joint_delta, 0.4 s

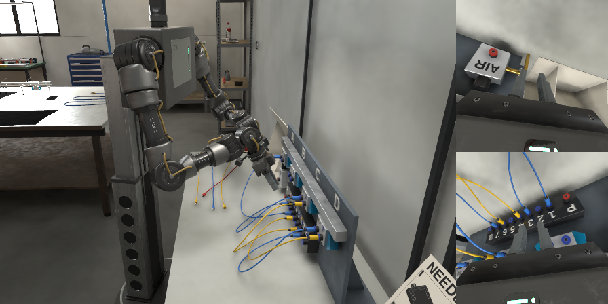R joints 14 14 -39 109 7 -87 34, 517 -140 163, 51 0 -86, 0 100 0, 24. L joints 18 28 -54 110 -10 -92 90, 461 199 114, 47 22 -86, -42 91 0, 24. Torso joints 931. Base. Camera 580 -1268 731, -19 91 -37, 98 21 0

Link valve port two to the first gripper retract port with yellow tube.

R501508489511503495510500 L501505492509501496508500 B456500500
